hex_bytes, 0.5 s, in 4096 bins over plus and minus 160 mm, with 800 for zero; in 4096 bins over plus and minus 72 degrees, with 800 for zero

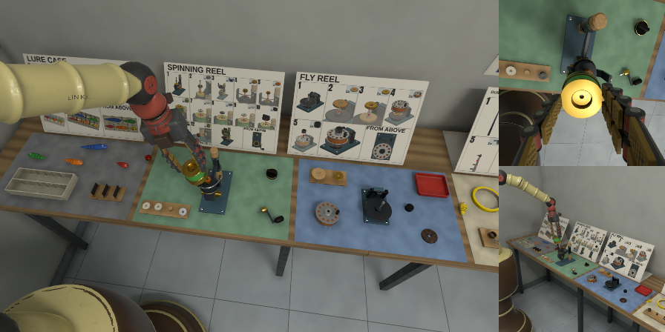R -177 670 446, 20 98 -3, 98 -19 7, 55. Base. Camera 932, -2 84 55, 100 2 0

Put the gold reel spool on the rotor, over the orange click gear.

72B94082090681C8EBA77800800800
